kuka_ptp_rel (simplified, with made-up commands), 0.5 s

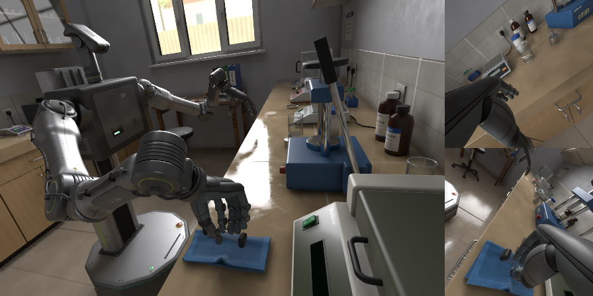R joints 53 47 58 75 -104 -77, 738 -479 52, 13 -3 -99, 19 98 -1, 13, tips 18 37 148, 25 68 149, 5 69 149, -14 67 144, -32 66 130. L joints 32 49 125 48 -108 34, 591 390 69, 0 0 -100, -100 0 0, 114, tips 18 13 147, 25 -124 148, 5 -124 149, -15 -125 145, -33 -123 122. Torso joints 551. Camera 903 -858 409, -31 87 -37, 95 29 -13

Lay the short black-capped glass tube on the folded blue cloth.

R: PTP_REL {A1 -0.95, A2 -0.51, A3 -0.24, A4 -0.40, A5 0.94, A6 -0.90}
R: GRIP(0.0)
R: SET_thumb({thumb_x 1.0, thumb_y 0.8, thumb_z -0.2})
R: SET_ring({ring_x -0.3, ring_y 0.9, ring_z 0.0})
L: PTP_REL {A1 -0.03, A2 0.04, A3 0.02, A4 0.03, A5 0.05, A6 0.02}
